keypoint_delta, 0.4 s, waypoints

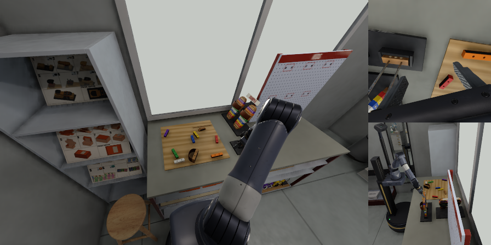R 400 712 544, -11 95 30, -79 10 -60, 92. Base. Head -12 43. Camera 843, 0 68 73, 100 0 0

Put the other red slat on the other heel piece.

R404502584524511467595510406
